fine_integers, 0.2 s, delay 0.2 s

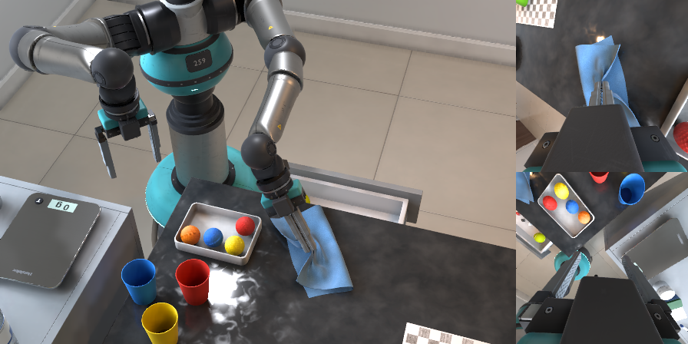R 424 -274 970, 0 0 -100, 0 -100 0, 80. L 630 -3 784, 51 21 -83, -32 -85 -42, 2. Camera 1386 -457 1923, -63 29 -72, 45 89 -3
42390,-27434,96970,-31408,14,-11,8000,63032,-348,78419,-26526,6104,-6700,175

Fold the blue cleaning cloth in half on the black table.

42387,-27417,96977,-31409,12,-8,8000,63253,55,79747,-26513,6104,-6691,42
